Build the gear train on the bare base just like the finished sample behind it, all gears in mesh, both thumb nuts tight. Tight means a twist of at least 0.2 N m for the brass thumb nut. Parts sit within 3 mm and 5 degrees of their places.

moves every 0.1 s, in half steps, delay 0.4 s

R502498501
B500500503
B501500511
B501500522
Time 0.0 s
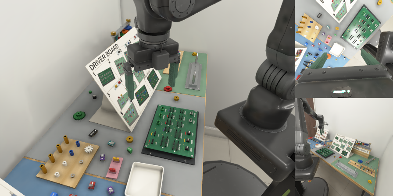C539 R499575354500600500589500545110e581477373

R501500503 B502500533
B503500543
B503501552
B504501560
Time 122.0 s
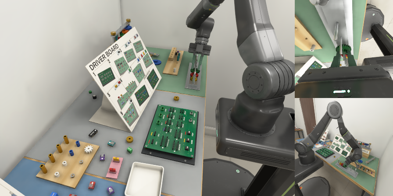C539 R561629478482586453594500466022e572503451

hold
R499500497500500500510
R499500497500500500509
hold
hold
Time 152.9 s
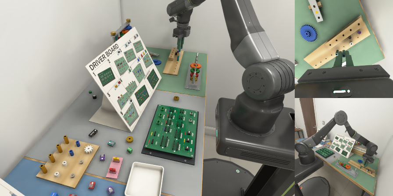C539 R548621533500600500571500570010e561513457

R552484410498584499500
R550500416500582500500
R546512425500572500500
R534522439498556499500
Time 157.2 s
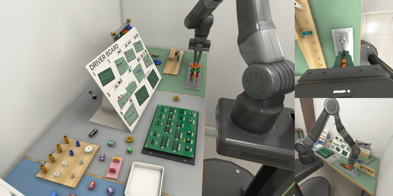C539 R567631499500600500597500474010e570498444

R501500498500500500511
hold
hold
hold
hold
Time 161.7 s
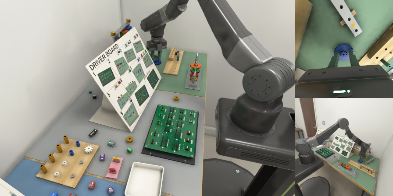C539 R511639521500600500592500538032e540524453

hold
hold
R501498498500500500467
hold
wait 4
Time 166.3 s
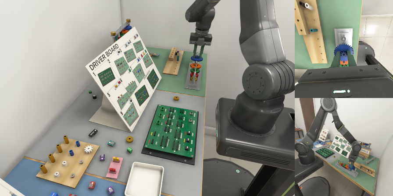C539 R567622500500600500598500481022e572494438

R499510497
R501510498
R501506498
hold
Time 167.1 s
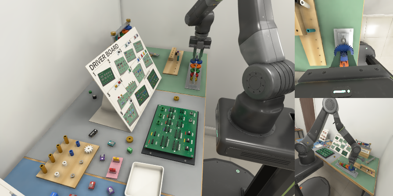C539 R567627500500600500598500481022e571496441

R501500498
R501490498
R500474500
R493456505500496500500
R483440518500484500500
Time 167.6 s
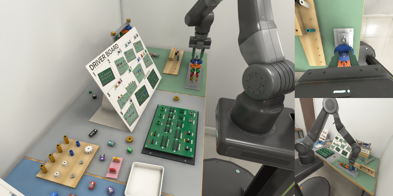C539 R567627499500600500598500481032e571496441

R470438534500464500490
R455452549500440500500
R444472561500424500500
R439490565500416500500
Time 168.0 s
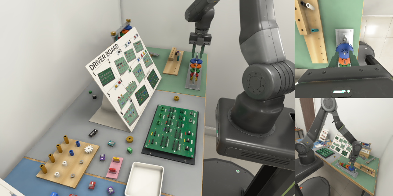C539 R565619501500600500599500486032e572493437

R442508564502418501500
R450528555502430501500
R462546541500448500500
R475554525502472501500
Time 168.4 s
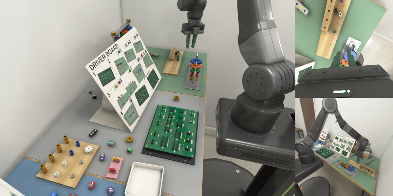C539 R554612514500600499593500537022e567497441

R489552512502490501500
R496540503
R500528500
R501516498
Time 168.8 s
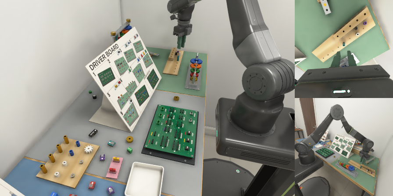C539 R545621524500600499571501570022e561507451

R501508498
R501502498
hold
hold
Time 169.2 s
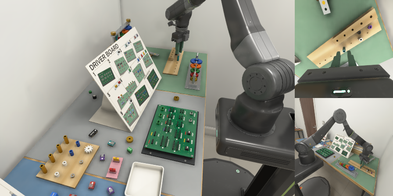C539 R545628524500600500571500571022e559511454

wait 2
R502510496
R504524497
R503528499
R501524498
R499516497
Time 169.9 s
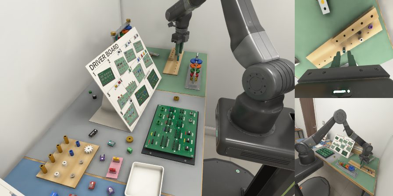C539 R545628524500600500571500571022e559511454

R501508498
R501502498
hold
hold
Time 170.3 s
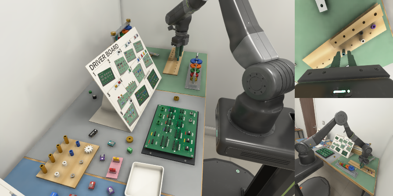C539 R545634524500600500571500571022e558514456

hold
hold
R502498496500500500478
hold
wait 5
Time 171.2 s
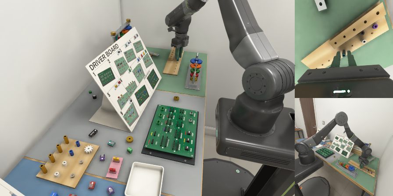C539 R545635524500600500571500571022e558514456

hold
R501488498
R501472498
R501448498
R501424498
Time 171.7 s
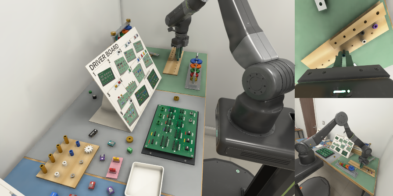C539 R545635524500600500571500571010e558514456

R504414489
R505418473500504500500
R511430451500514500500
R517444427500528500500
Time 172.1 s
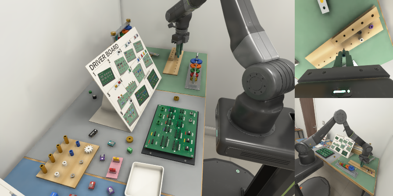C539 R545625524500600500571500571010e560509452

R520458404500542500500
R525474388498556499500
R525486379498566499500
R525496379500570500500
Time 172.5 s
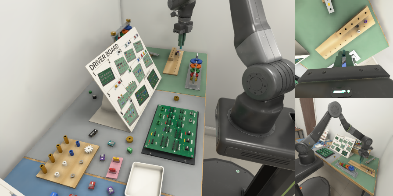C539 R547610515500600500578500563010e564497441

R524500385500566500500
R523504396497558501500
R519510410497548501500
R516516425500538500500
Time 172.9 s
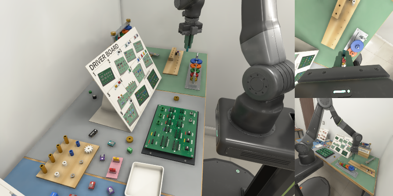C539 R552607490500600501598500521010e570486423

R511522442500526500500
R509526459500518500500
R504526475500512500500
R502522488
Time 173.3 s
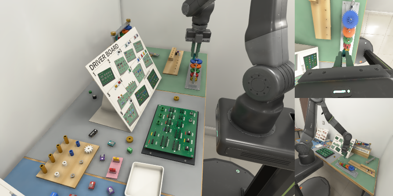C539 R557609470500600500599500484010e573480412

R500518496500502500500
R501512498
R501506498
hold
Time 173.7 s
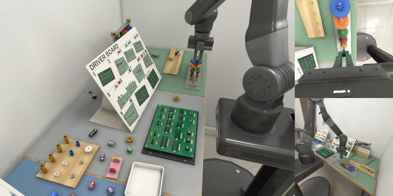C539 R558614465500600500597500475010e573480411

hold
hold
hold
R498500499
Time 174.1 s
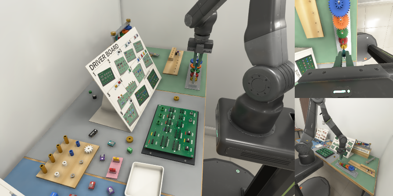C539 R558616464500600500597500474010e571481413

R498504499
R500508500
R501510498
R501512498
R499512497
R499510497
R500510500
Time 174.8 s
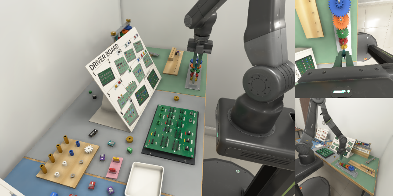C539 R558617465500600500597500474010e571482415

R500510500
R501510498
R501510498
R501510498
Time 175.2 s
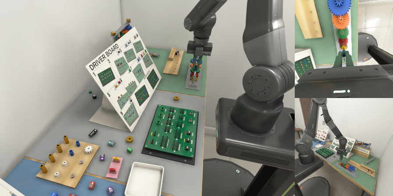C539 R558620464500600500597500474010e569483416

R499510497
R499510497
R501510498
R501512498
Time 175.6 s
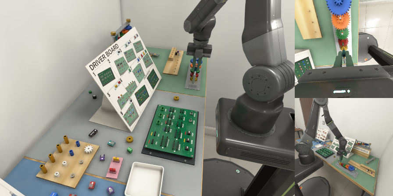C539 R558623465500600500597500474010e568484419

R501512498
R501510498
R501510498
R499510497
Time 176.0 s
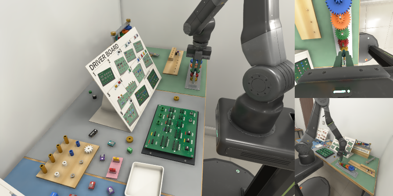C539 R558625465500600500597500474010e567485420

R499508497
hold
hold
R501500498500500500511
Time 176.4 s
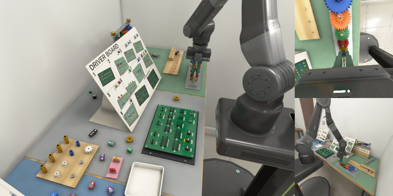C539 R558627465500600500597500474010e566486422

hold
hold
hold
hold
hold
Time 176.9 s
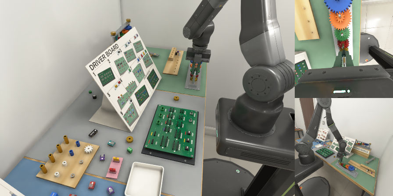C539 R558628465500600500597500474010e565487423

R500490500
R500474500
R500454509500498500500
R499440522500496500500
R495440547500488500500
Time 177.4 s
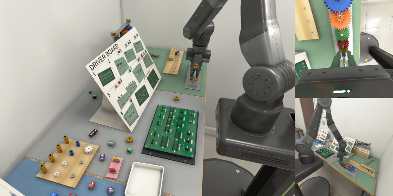C539 R558628465500600500597500474021e565487423

R491450575500478500500
R489464599500464500500
R489480612500454500500
R488490621500446500500
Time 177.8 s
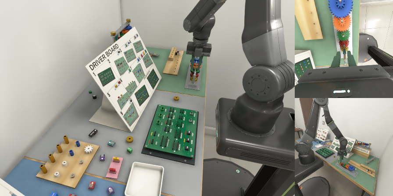C539 R558620467500600500597500475021e569483418

R487496623501442498500
R487498623503442499500
R486500622502442501500
R488504621500444500500
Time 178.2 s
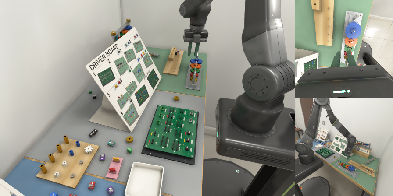C539 R555611490499600500600501505021e569488429

R489510617500450500500
R490522602502460501500
R493536580502470501500
R494546556503480499500
